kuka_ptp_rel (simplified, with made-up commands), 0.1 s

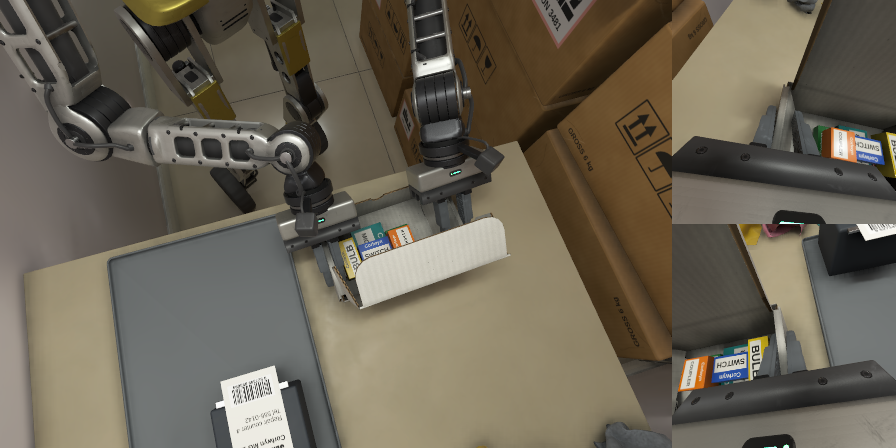R joints 22 19 -42 93 -17 -75 67, 544 -191 45, 71 -30 -64, -39 -92 0, 9. L joints 40 7 -51 67 13 -44 28, 623 0 54, 71 -29 -64, -38 -92 0, 23. Torso joints 466. Base. Camera 607 -250 642, -20 19 -96, 67 74 1

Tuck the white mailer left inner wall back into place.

R: GRIP(7.0)
L: GRIP(23.1)
